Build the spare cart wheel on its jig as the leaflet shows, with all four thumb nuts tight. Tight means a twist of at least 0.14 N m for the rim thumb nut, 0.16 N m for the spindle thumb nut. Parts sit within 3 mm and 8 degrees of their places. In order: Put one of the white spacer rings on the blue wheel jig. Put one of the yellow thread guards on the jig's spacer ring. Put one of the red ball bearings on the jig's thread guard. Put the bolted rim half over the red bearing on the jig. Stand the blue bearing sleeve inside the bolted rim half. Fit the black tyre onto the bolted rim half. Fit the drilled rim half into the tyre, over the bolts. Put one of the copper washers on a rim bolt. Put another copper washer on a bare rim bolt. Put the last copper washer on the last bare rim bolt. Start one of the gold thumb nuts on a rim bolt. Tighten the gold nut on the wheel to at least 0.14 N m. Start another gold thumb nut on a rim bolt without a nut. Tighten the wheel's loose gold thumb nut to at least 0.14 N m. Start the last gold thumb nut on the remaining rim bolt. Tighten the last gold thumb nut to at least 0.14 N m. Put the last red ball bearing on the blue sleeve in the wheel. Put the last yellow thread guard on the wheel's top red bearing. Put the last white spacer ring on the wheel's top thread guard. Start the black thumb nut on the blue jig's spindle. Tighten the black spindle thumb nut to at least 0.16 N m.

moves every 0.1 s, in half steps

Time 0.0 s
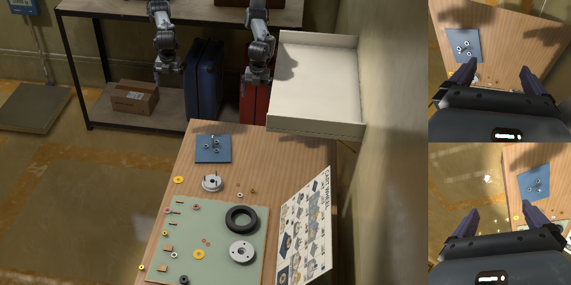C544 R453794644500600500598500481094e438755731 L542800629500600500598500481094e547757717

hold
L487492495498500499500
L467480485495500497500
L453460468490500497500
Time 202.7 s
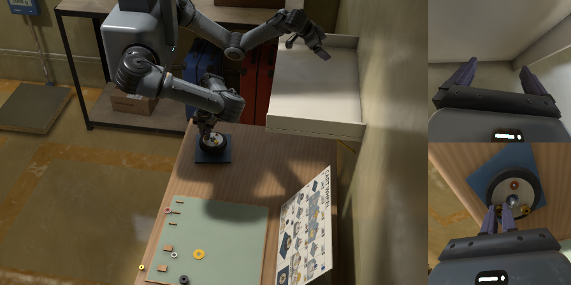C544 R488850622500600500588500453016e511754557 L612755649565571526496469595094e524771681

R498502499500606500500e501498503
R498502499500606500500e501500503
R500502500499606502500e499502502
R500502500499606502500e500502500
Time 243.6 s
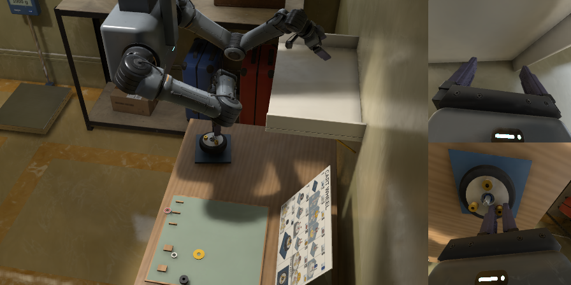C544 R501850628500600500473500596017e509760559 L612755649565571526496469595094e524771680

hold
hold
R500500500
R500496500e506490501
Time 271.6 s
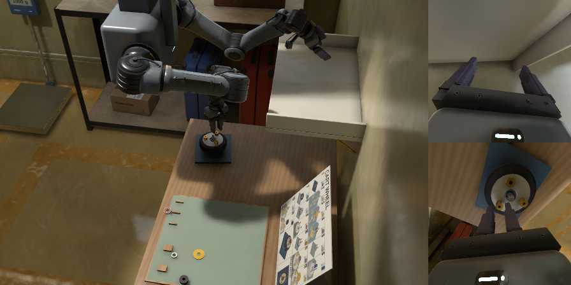C544 R501845628500600500420500440025e516740566 L612755649565571526496469595094e524771680

R500500500500394500500e500500500
R500500500500394500500e499502497
R500500500500394500500e499502497
R500500500500394500500e500500500
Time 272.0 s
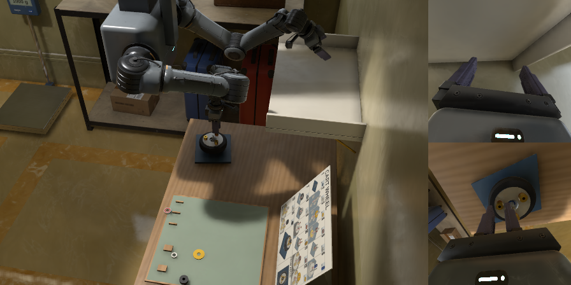C544 R501845628500600500489500401025e516740566 L612755649565571526496469595094e524771680

R500500500500394500500e500502500
R500500500500394500500e501498498
R500500500500394500500e499504497
R500500500500394500500e500502496
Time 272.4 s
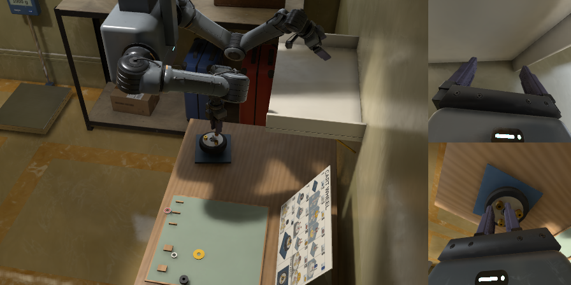C544 R501845628500600500556500417025e516741566 L612755649565571526496469595094e524771680

R500500500500396500500e501498498
R500500500500394500500e502494501
R500500500500394500500e502494501
R500500500500394500500e500500500
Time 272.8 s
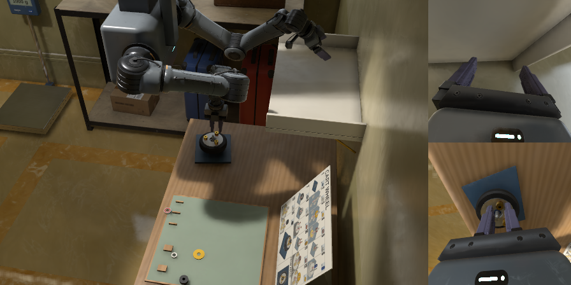C544 R501845628500600500600500494025e516740566 L612755649565571526496469595094e524771680

R500500500500394500500e501496498
R500500500500394500500e501498498
R500500500500394500500e500500500
R500500500500400500500e499504497
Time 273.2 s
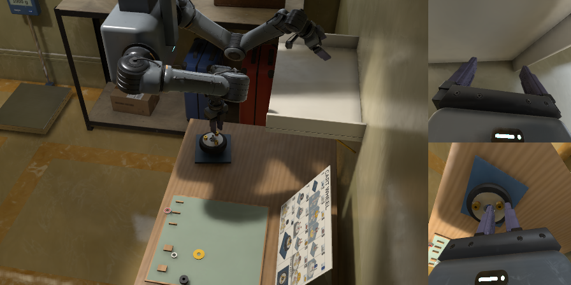C544 R501845628500600500573500568025e516740566 L612755649565571526496469595094e524771680

R500500500500412500500
R500506500500436500500
R500518500500470500500
R500524500
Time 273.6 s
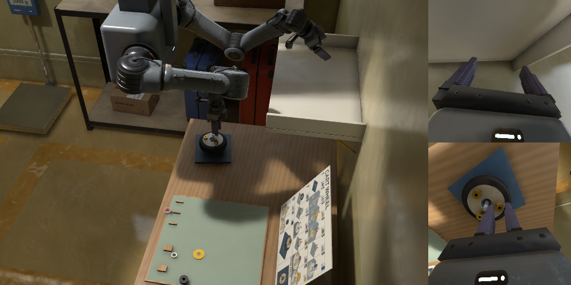C544 R501847628500600500533500594025e516739567 L612755649565571526496469595094e524771680

R500522500
R500514500
R500506500
hold
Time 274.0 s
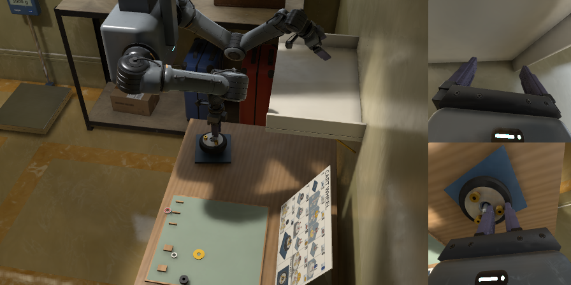C544 R501850628500600500534500594025e516741568 L612755649565571526496469595094e524771680

hold
R500500500500500500475
hold
hold
hold
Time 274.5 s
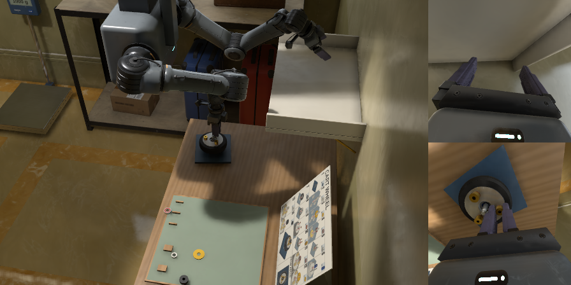C544 R501850628500600500534500594016e516741568 L612755649565571526496469595094e524771680

hold
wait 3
R500500500500504500500
R500500500500518500500
R500502500500536500500
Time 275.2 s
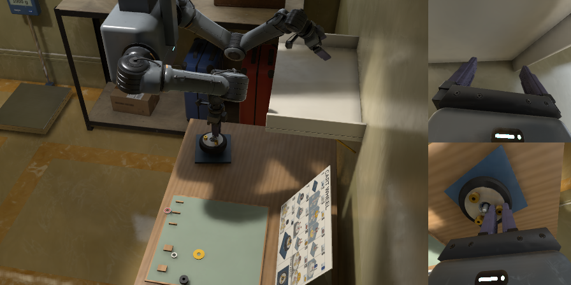C544 R501850628500600500539500592016e516741568 L612755649565571526496469595094e524771680

R500502500500564500500
R500502500500590500500
R500502500500602500500
R500502500502602501500
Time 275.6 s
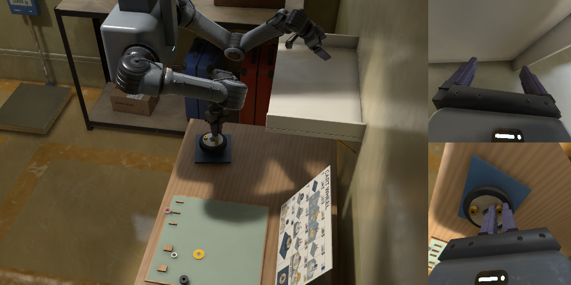C544 R501850628500600500580500560016e514748564 L612755649565571526496469595094e524771680

R500502500502602501500
R500502500500604500500
R500502500500604500500e492518494
R500500500500604500500
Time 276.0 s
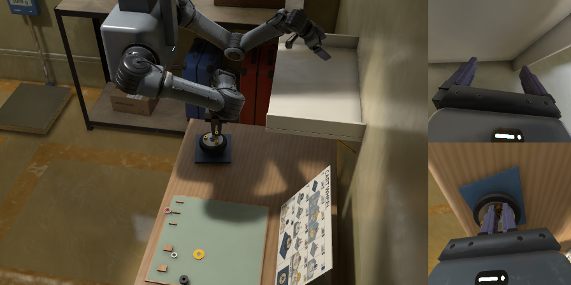C544 R501850628500600500597500476016e512754561 L612755649565571526496469595094e524771680

R500500500500604500500e498504499
R500500500500602500500e501498503
R500500500500602500500e501498503
R500500500500604500500e498504499
